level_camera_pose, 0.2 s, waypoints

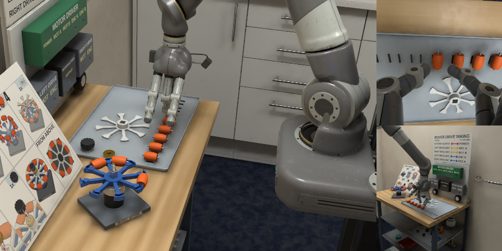R -9 774 1412, -2 100 -8, -22 -8 -97, 28, tips 0 -27 176, 30 124 157, 0 25 178, -30 121 160. Camera 1640, 3 51 86, 100 -5 0
R498694603498600492478492403028t500500500i500500500m500500500r500500500

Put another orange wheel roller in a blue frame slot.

R498695603498600492478492403028i500499500r500504496
